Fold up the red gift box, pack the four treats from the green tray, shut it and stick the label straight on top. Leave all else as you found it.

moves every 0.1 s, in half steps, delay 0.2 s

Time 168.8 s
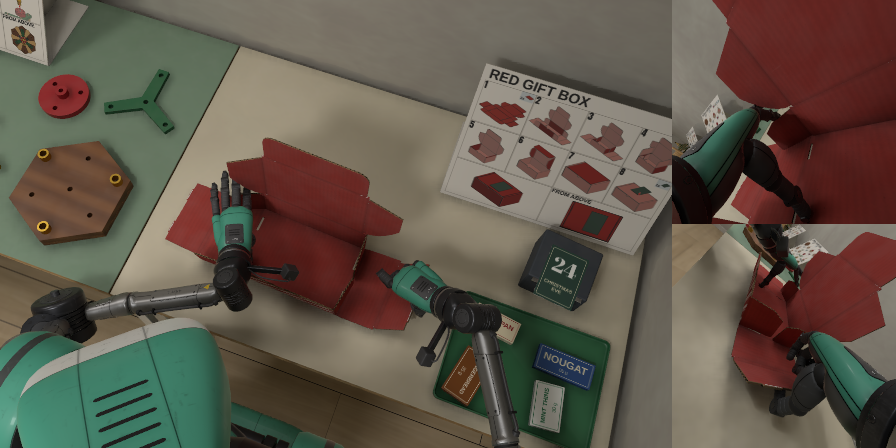C566 R538791342493598516424484564026t516518607i516575608m506543574r490540566l479539560e570750239 L463795381497588547508547412096t515531613i522384620m504344599r483355598l461377585e384785328

R500502502
hold
hold
hold
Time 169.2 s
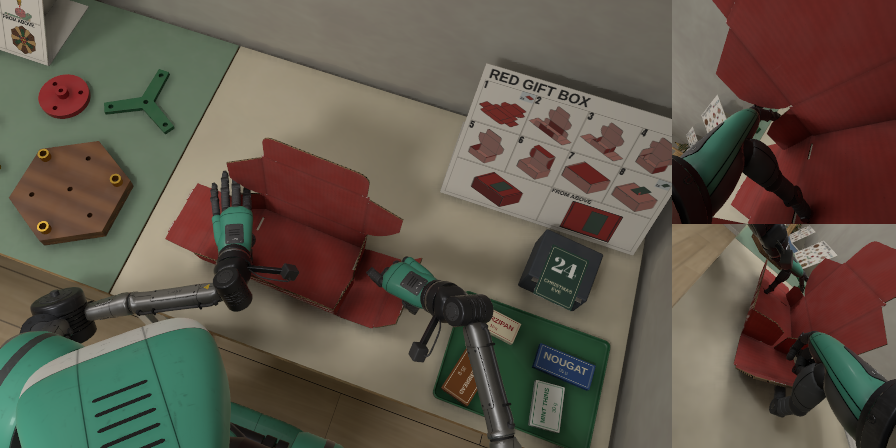C566 R535790342494599515423487562026t516518607i516575608m506543574r490540566l479539560e570750240 L463795381497588547508547412096t515531613i522384620m504344599r483355598l461377585e384785328

R499500504
R497500504t500500499
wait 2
Rt501500500
Rt502500500
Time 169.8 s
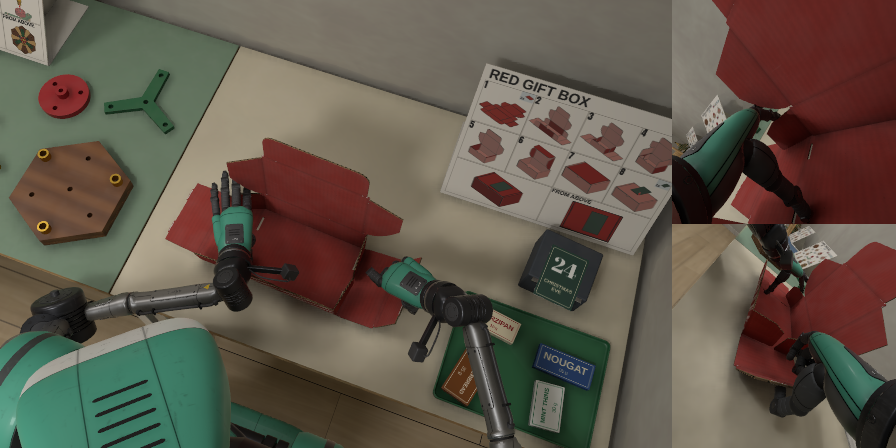C566 R535789342494599515423486562026t516518606i516575608m506543574r490540566l479539560e570750240 L463795381497588547508547412096t515531613i522384620m504344599r483355598l461377585e384785328

Rt501499500i501495500
Rt500499500
Ri501495500
Ri501495500
Ri500495500
Ri500495500
